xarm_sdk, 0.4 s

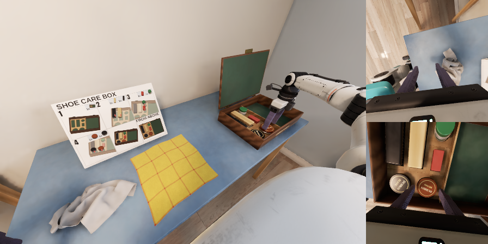R 326 -745 66, 0 -1 -100, 0 -100 1, 81. L 327 251 159, -1 1 -100, 100 -7 -1, 58. Base. Head -32 40. Camera 142 -45 524, 65 -41 -64, -53 -85 0
right.set_servo_cartesian([326.2, -744.8, 66.3, 179.5, 0.1, 0.0])
right.set_gripper_position(536)
left.set_servo_cartesian([326.8, 251.1, 159.0, -179.7, -0.5, 85.8])
left.set_gripper_position(386)
base.move(0.0, 0.0, 0.0)
head.move(-32.0, 40.0)

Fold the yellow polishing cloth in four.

right.set_servo_cartesian([321.5, -704.3, 131.3, 180.0, 0.0, 8.1])
right.set_gripper_position(496)
left.set_servo_cartesian([350.9, 189.8, 136.9, -179.9, 0.1, 87.1])
base.move(0.0, 0.1, 0.0)
head.move(-31.9, 40.0)
